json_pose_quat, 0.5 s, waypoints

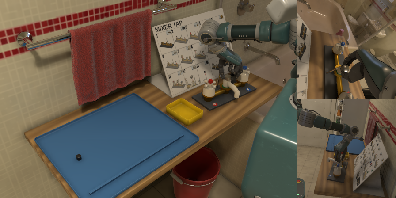R 387 -551 91, 0 0 -100, -81 -58 0, 20, tips 14 28 124, 24 62 125, 7 64 126, -10 43 56, -22 42 51. Base. Camera 49 486 698, 48 -67 -57, -81 -58 1
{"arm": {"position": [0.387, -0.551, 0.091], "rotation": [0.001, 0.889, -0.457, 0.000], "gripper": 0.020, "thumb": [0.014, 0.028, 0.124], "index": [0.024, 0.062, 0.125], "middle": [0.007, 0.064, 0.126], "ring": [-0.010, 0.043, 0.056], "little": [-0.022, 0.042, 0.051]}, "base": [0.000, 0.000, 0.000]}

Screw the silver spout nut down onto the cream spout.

{"arm": {"position": [0.387, -0.550, 0.091], "rotation": [0.001, 0.883, -0.470, -0.001], "gripper": 0.021, "thumb": [0.015, 0.027, 0.124], "middle": [0.007, 0.065, 0.125], "little": [-0.022, 0.042, 0.052]}}
